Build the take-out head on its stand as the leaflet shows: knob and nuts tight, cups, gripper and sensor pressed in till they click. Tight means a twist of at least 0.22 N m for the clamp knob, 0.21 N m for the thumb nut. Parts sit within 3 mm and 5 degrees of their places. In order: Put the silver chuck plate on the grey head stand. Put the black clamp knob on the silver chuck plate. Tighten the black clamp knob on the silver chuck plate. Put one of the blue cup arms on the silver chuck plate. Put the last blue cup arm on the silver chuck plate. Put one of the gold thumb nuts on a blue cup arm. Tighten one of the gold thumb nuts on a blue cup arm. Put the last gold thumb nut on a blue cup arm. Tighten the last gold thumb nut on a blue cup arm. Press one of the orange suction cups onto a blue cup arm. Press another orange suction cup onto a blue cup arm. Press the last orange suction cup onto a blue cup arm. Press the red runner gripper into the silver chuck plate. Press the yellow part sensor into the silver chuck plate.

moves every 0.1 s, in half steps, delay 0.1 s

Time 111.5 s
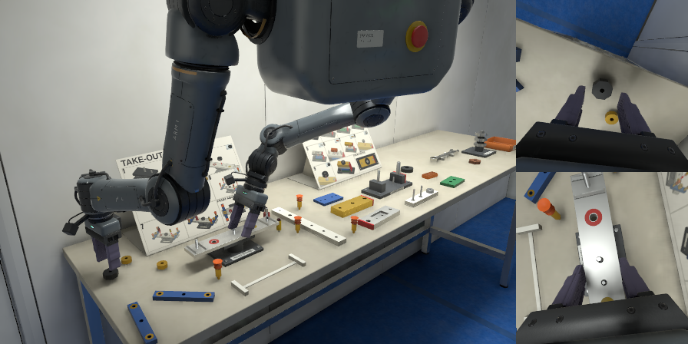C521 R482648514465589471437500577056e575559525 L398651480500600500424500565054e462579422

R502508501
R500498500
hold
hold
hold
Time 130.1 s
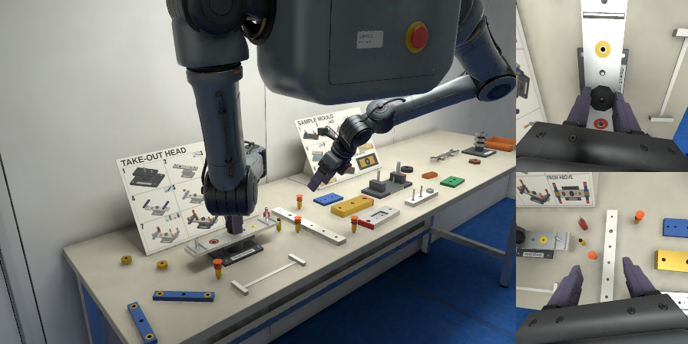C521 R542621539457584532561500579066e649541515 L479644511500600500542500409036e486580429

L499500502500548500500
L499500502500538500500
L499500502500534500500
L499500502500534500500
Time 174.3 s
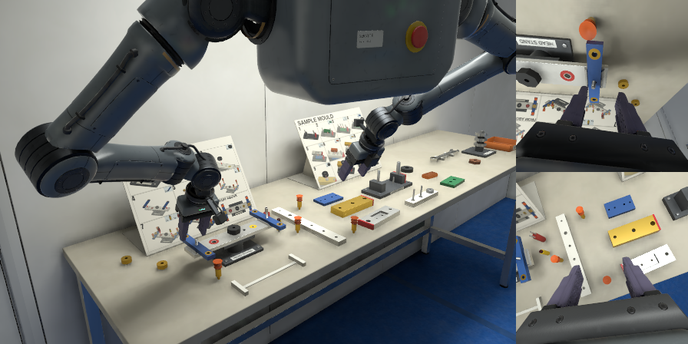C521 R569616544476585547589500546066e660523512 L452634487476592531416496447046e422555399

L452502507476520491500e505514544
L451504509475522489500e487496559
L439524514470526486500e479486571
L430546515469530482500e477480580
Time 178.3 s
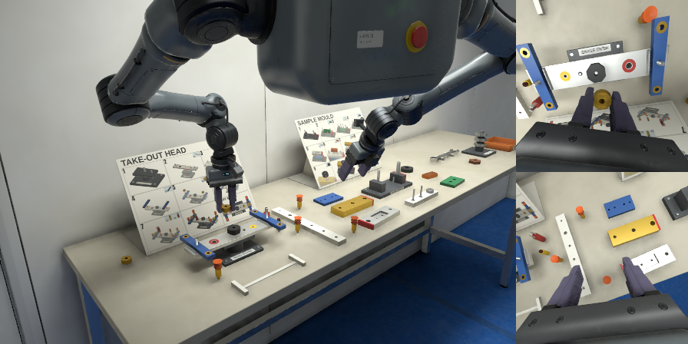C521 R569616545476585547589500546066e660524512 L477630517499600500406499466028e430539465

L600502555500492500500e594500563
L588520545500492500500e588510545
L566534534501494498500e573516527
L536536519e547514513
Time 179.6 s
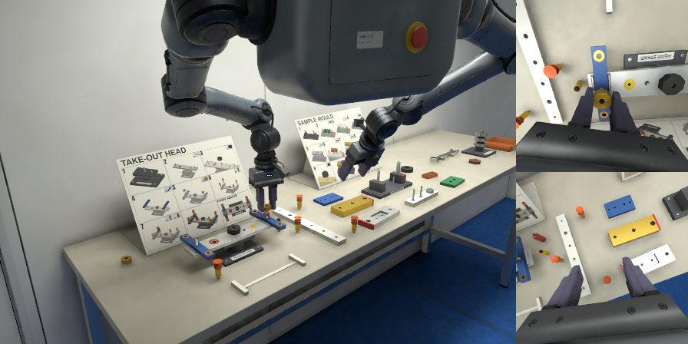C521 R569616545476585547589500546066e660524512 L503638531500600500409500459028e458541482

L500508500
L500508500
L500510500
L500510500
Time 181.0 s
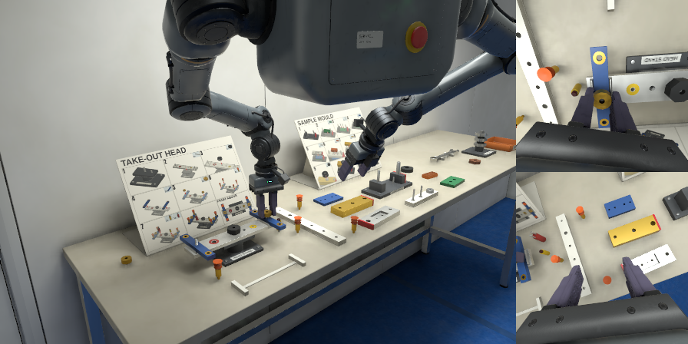C521 R569616545476585547589500546066e660523512 L503642531500600499409500459028e460543481

hold
hold
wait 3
L500500500500546500500
L500500500500592500500
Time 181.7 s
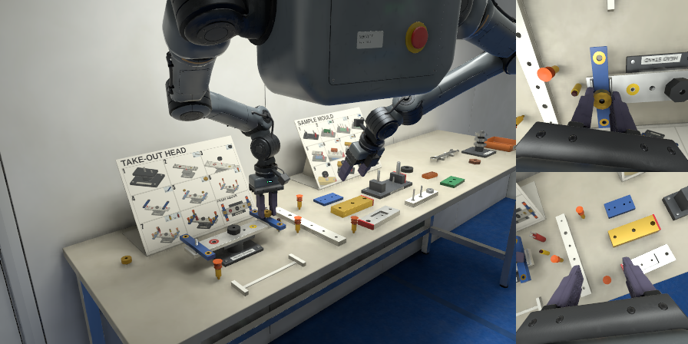C521 R569616545476585547589500546066e660523512 L503642531500600499409500459028e460543481

L500500500500606500500
L500500500500606500500e503468521
L500500500500606500500
L500500500500606500500
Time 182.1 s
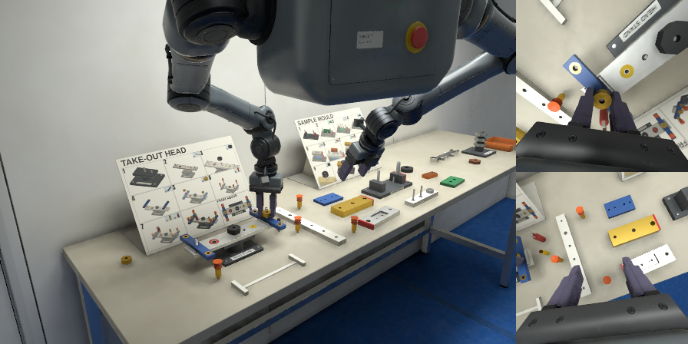C521 R569616545476585547589500546066e660524512 L503643531500600499405500532028e460537485

L500500500500606500500
L500500500500606500500e510464519
L500500500500606500500
L500500500500606500500e505482509
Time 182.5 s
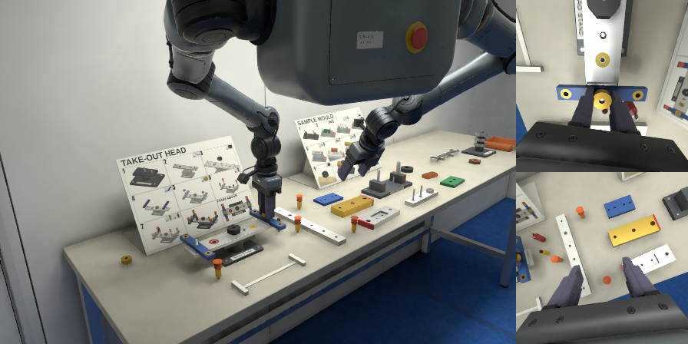C521 R569616545476585547589500546066e660523512 L503643531499600500459500591028e462530488

L500500500500606500500e500496503
L500500500500606500500e498500499
L500500500500606500500e498500499
L500500500500606500500e498500499
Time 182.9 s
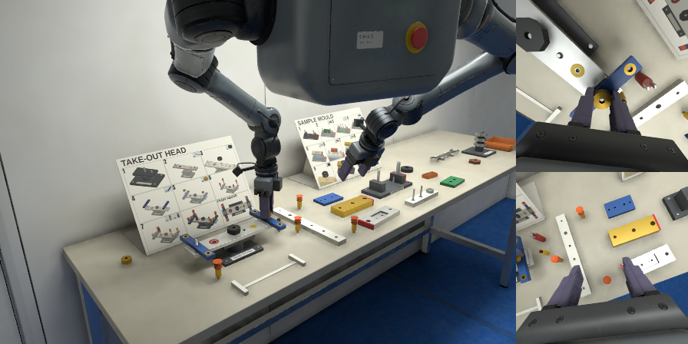C521 R569616545476585547589500546066e660523512 L503643532499600500539500592028e462528490

L500500500500608500500e499498502
L500500500500608500500e497498500
L501500498500606500500e497496500
L501500498500606500500e500498500
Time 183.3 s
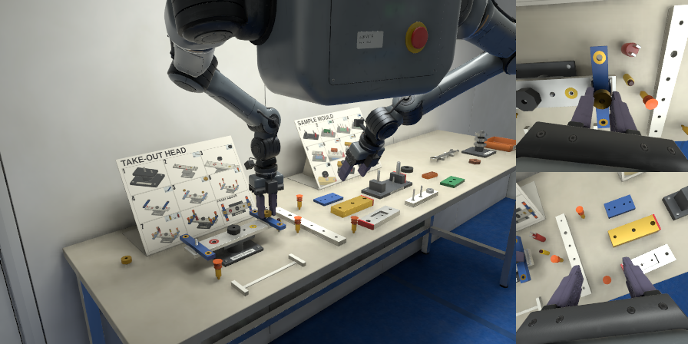C521 R569616545476585547589500546066e660524512 L503643532500600501594500534028e462528490

L501500498500606500500e498502499
L501500498500606500500e498500499
L501500498500608500500e498500499
L501500498500608500500e498502499
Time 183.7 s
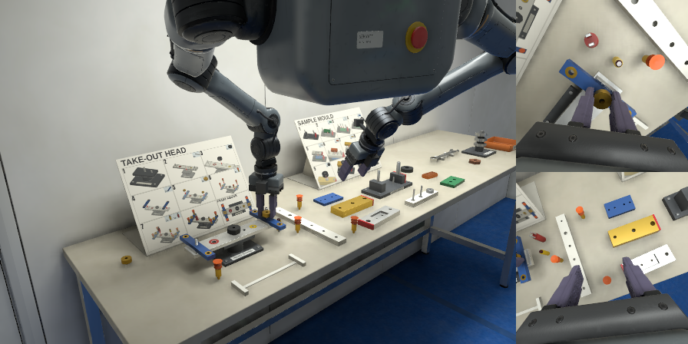C521 R569616545476585547589500546066e660523512 L503643532500600501589500454028e462527490

L501500498500606500500e500498500
L500500500500606500500e502498501
L500500500500606500500e503498503
L500500500500600500512
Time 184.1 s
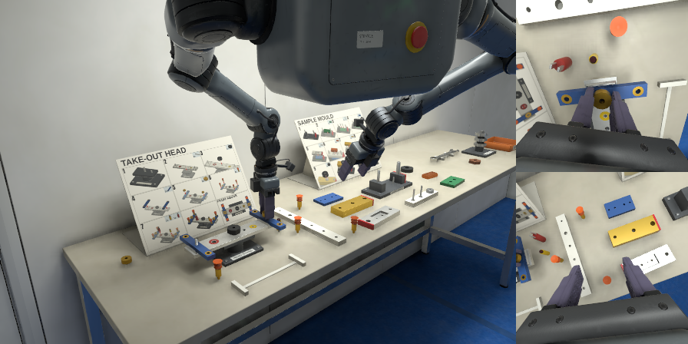C521 R569616545476585547589500546066e660523512 L503643531501600500527500404028e462527490

L500500500500562500500
L500500500500520500500
hold
hold
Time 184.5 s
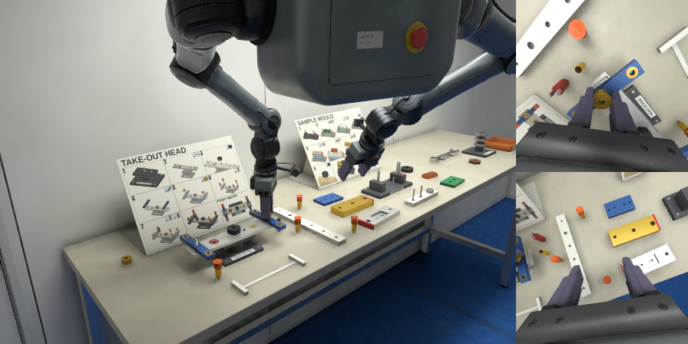C521 R569616545476585547589500546066e660524512 L503643531501600500479500402032e463525491

L500500500
L500500500500492500500
L500500500500456500500
L500500500500416500500
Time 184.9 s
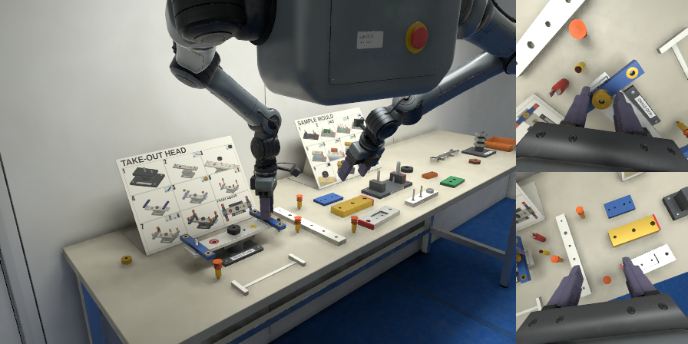C521 R569616545476585547589500546066e660524512 L503643531501600500482500402040e463525491

L500502500500398500500
L498502499500396500500
L500500500500396500500
L499500502500396500500
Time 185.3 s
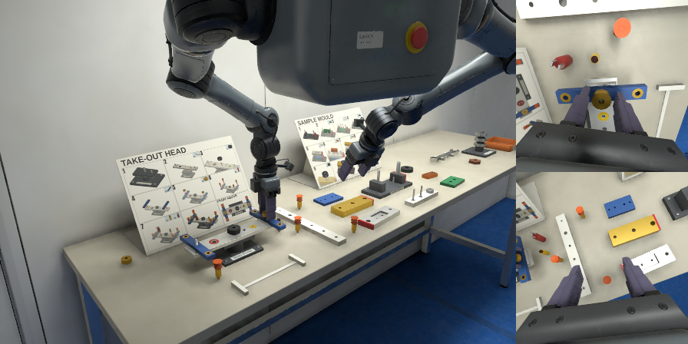C521 R569616545476585547589500546066e660524512 L503643531501600500551500414040e460532487

L500500500500396500500
L498500499500396500500
L500500500500396500500
L500500500500396500500
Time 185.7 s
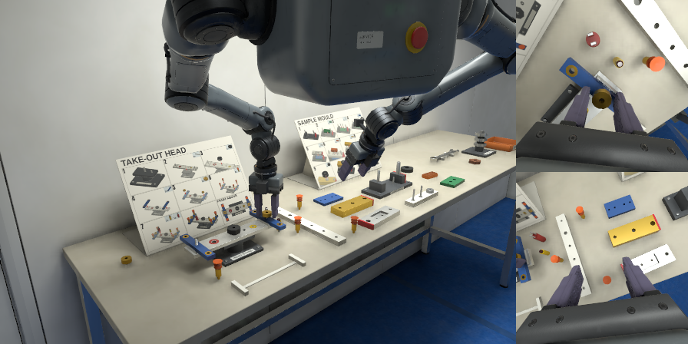C521 R569616545476585547589500546066e660524512 L503643531501600501597499477040e459539483

L500502500500396500500
L500502500500396500500
L500500500500398500500
L500500500499396502500
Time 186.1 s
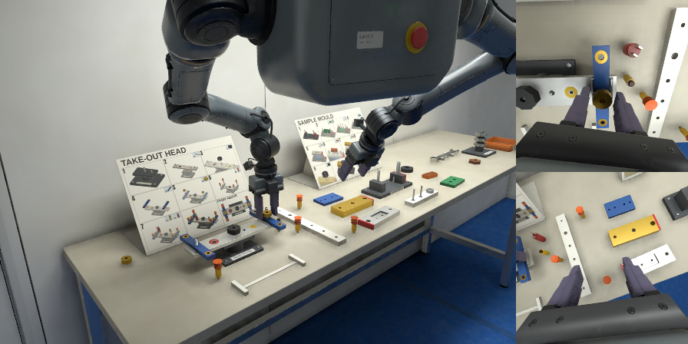C521 R569616545476585547589500546066e660524512 L503643531500600501584499555040e459545479

L500500500499396502500
L503500500500396500500
L500500500500396500500
L500500500500396500500
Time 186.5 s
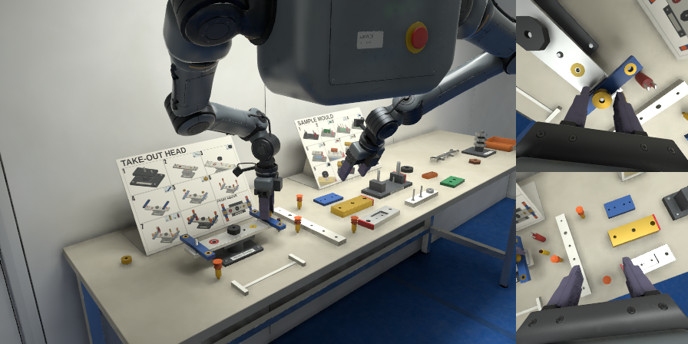C521 R569616545476585547589500546066e660524512 L503643531499600500519500598040e461551476

L500500500500398500500
L500500500500396500500
L500500500500396500500
L500502500499396502500
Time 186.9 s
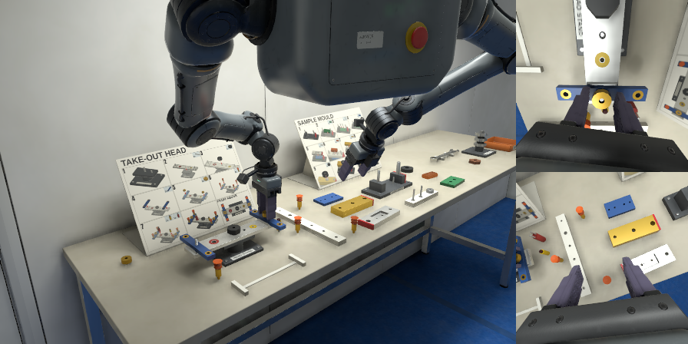C521 R569616545476585547589500546066e660524512 L503643531500600500442500582040e464556472

L501502498499396502500
L501500498500396500500
L500500500502396501500
L500500500502404501500
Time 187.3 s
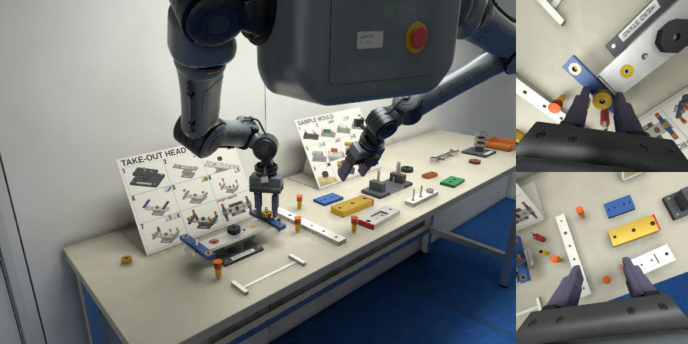C521 R569616545476585547589500546066e660524512 L503643531500600499401500515040e468561467

L502500501500442500500
L500500500500480500500
hold
L500500500500502500460
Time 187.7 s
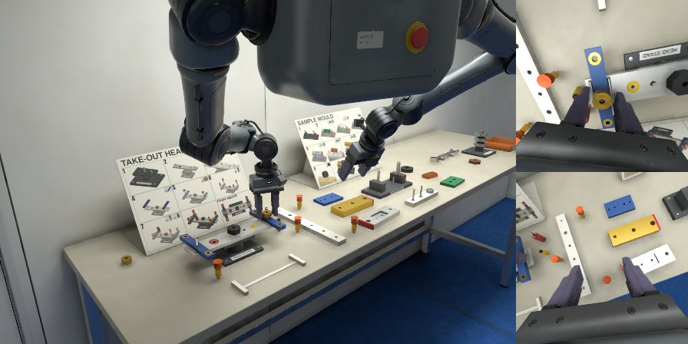C521 R569616545476585547589500546066e660524512 L503643531500600499405500468040e470564464

hold
hold
hold
hold
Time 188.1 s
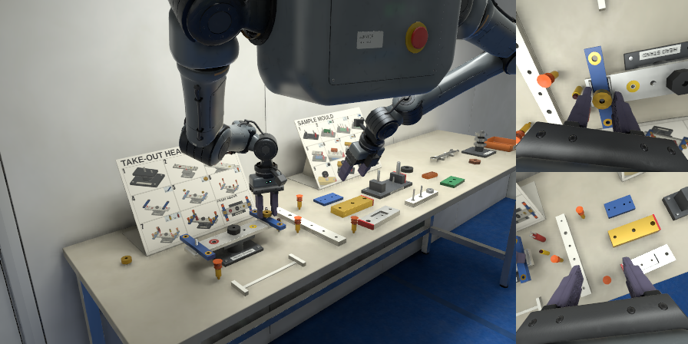C521 R569616545476585547589500546066e660524512 L503643531500600499405500469029e470564464

hold
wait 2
L500500500500544500500
L500500500500590500500
L500500500500604500500
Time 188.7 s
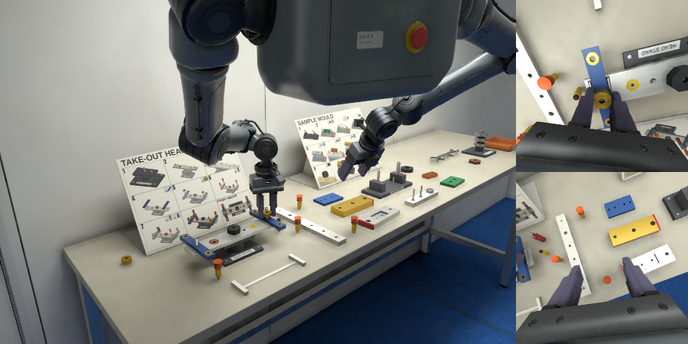C521 R569616545476585547589500546066e660524512 L503643531500600499402500483028e469563465

L500500500500604500500
L500500500500604500500
L500500500500604500500
L500500500500604500500
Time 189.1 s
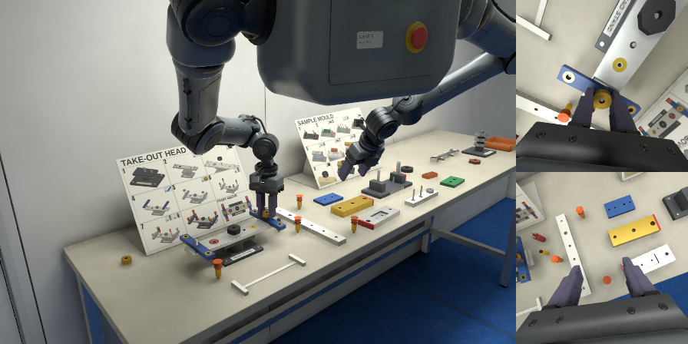C521 R569616545476585547589500546066e660524512 L503643531499600499419500559028e465558470

L500500500500604500500
L500500500500604500500
L500500500500604500500
L500500500500604500500
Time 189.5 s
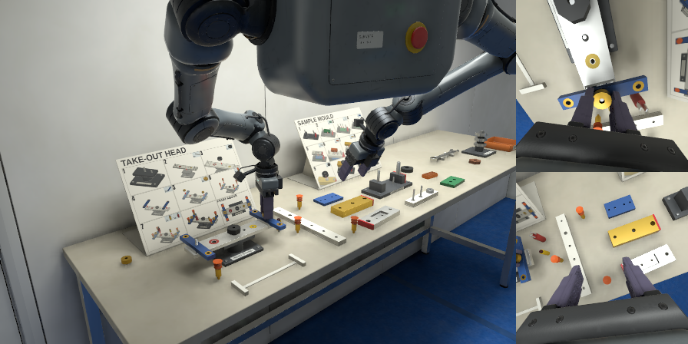C521 R569616545476585547589500546066e660524512 L503643531499600500487500599028e462553474

L500500500500604500500
L500500500500604500500
L500500500500604500500
L501500498500604500500
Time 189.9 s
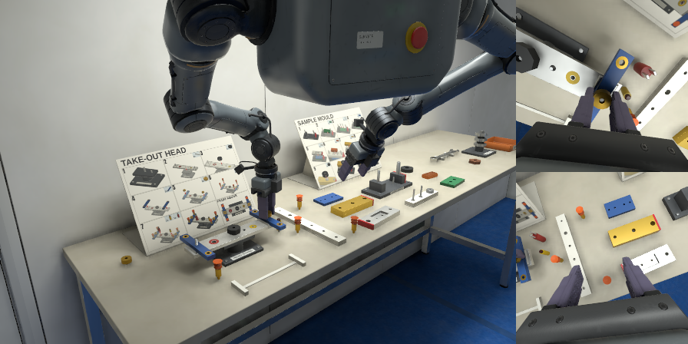C521 R569616545476585547589500546066e660524512 L503643531499600501562500578028e460548477

L501500498500604500500
L501500498500604500500
L501500498500604500500
L501500498500604500500
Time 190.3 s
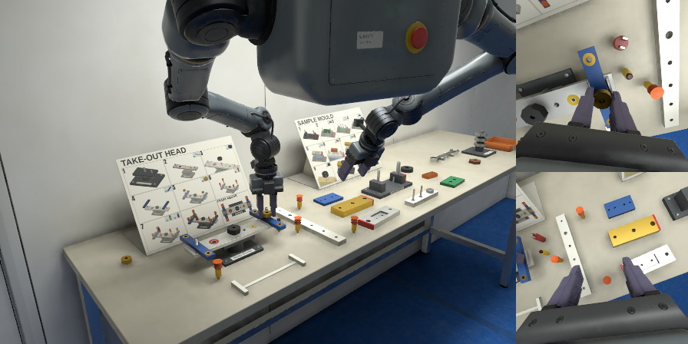C521 R569616545476585547589500546066e660524512 L503643532500600501600500510028e459542481

L501500498500604500500
L501500498500604500500
L501502498500604500500
L501502498500604500500
